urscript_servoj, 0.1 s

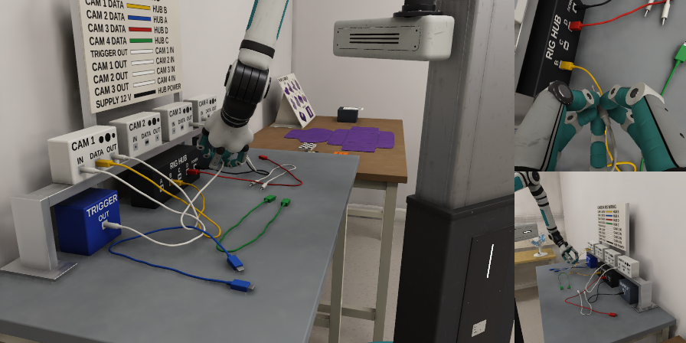R joints -93 59 101 -65 48 -27, 206 490 139, 67 -4 -74, -74 5 -67, 14, tips 0 -15 144, 12 -4 142, 11 11 144, -11 10 143, -11 -4 142. Torso joints 930. Base. Camera -702 871 401, 85 -45 -29, -47 -88 0
servoj([-1.6149, 1.0335, 1.7621, -1.1304, 0.8321, -0.4653])
rq_move(232)
set_thumb([0.000, -0.015, 0.144])
set_index([0.012, -0.004, 0.142])
set_middle([0.011, 0.011, 0.144])
set_ring([-0.011, 0.010, 0.143])
set_little([-0.011, -0.004, 0.142])
set_torso([0.930])
set_base([0.000, 0.000, 0.0000])

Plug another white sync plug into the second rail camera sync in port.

servoj([-1.6047, 0.9606, 1.8933, -1.4811, 0.7301, -0.4187])
rq_move(255)
set_thumb([0.000, -0.015, 0.143])
set_index([0.013, -0.004, 0.142])
set_middle([0.006, 0.009, 0.142])
set_ring([-0.006, 0.009, 0.141])
